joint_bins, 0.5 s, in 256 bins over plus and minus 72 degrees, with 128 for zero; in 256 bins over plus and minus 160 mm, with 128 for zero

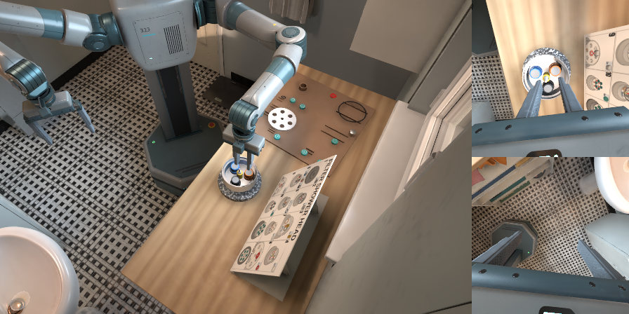R joints -15 125 19 122 -60 73 -142, 446 -406 250, 0 0 -100, 0 -100 0, 128. L joints 99 24 -98 79 -82 87 6, 699 124 145, 1 0 -100, 75 67 1, 37. Torso joints 680. Base. Camera 1245 -96 1088, -52 18 -84, 35 94 -1

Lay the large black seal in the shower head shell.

128 128 128 128 128 128 128 255 129 155 124 150 125 126 123 154 129 128 128 128
